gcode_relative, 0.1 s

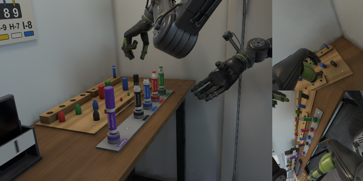R 233 113 833, -6 100 8, 61 10 -79, 96, tips 15 -12 123, 21 106 124, 4 106 125, -13 107 122, -28 104 102. L 530 114 877, 3 2 -100, -91 -41 -4, 27, tips 15 -26 124, 23 -67 125, 6 -68 125, -10 -40 66, -21 -39 60. Camera -161 775 1045, 70 -65 -30, -70 -71 -6

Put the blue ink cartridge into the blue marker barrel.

T2 G91 G1 X15.2 Y-0.5 Z-1.2 A-0.2 B0.0 C0.4 S26.7
